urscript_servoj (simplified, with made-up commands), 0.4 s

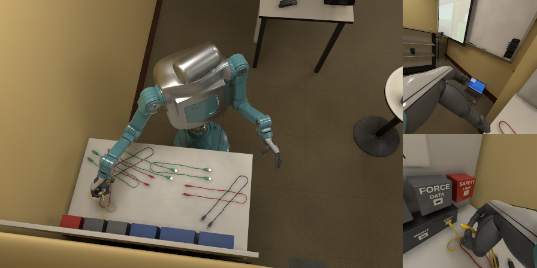R joints 1 29 50 107 9 -82 62, 337 -676 155, 50 -4 -87, -7 -100 0, 0, tips 18 36 106, 19 56 108, 7 45 63. L joints 11 -1 4 123 10 -69 57, 529 197 192, 53 -62 -58, -76 -64 0, 96, tips 15 12 123, 21 -106 124, 4 -106 125. Torso joints 381. Base. Camera 861 -245 1781, -37 11 -92, 39 92 -4
right: servoj([0.0221, 0.5026, 0.8768, 1.8703, 0.1563, -1.4285, 1.0872])
right: rq_move(255)
right: set_thumb([0.018, 0.036, 0.106])
right: set_index([0.019, 0.056, 0.108])
right: set_middle([0.007, 0.045, 0.063])
left: servoj([0.1941, -0.0151, 0.0716, 2.1544, 0.1727, -1.1969, 0.9935])
left: rq_move(0)
left: set_thumb([0.015, 0.012, 0.123])
left: set_index([0.021, -0.106, 0.124])
left: set_middle([0.004, -0.106, 0.125])
set_torso([0.381])
set_base([0.000, 0.000, 0.0000])

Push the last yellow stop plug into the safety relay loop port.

right: servoj([0.2465, 0.6647, 0.8234, 1.4498, -0.1009, -1.3792, 1.2767])
right: set_thumb([0.021, 0.055, 0.094])
right: set_index([0.022, 0.038, 0.095])
left: servoj([0.1946, -0.0149, 0.0720, 2.1535, 0.1732, -1.1970, 0.9935])
set_base([0.000, 0.000, 0.0003])
